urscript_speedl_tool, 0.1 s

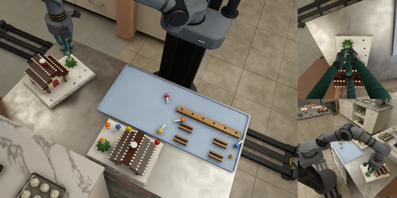R -301 889 784, -1 100 0, 100 1 2, 16. Base. Camera 1008, 7 85 52, 100 -8 0

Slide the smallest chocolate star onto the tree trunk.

speedl(in_tool([0.001, 0.005, 0.005, 0.00, 0.00, 0.00]), a=5)
rq_move(229)
set_base([0.000, 0.000, 0.00])
